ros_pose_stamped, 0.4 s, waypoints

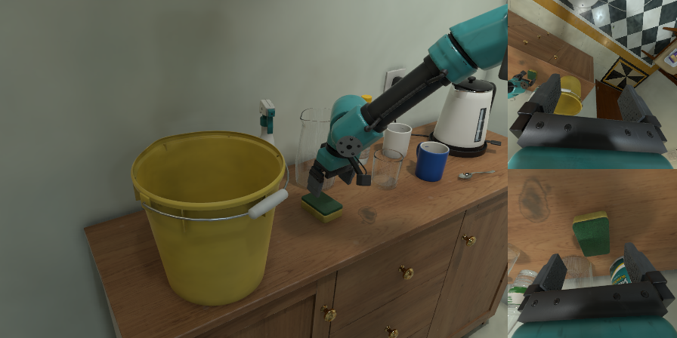R 562 -628 96, 15 -15 -98, 71 71 0, 94. L 447 -36 564, 0 0 -100, 49 87 0, 94. Camera 581 243 621, 17 -85 -49, -98 -19 -1
right_pose: {position: {x: 0.5623, y: -0.6279, z: 0.0960}, orientation: {x: 0.382, y: 0.918, z: -0.040, w: 0.097}}
right_gripper: {position: 0.0940}
left_pose: {position: {x: 0.4473, y: -0.0363, z: 0.5642}, orientation: {x: 0.254, y: 0.967, z: 0.000, w: 0.000}}
left_gripper: {position: 0.0940}

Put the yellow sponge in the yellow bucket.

right_pose: {position: {x: 0.5685, y: -0.6336, z: 0.0599}, orientation: {x: 0.382, y: 0.918, z: -0.040, w: 0.097}}
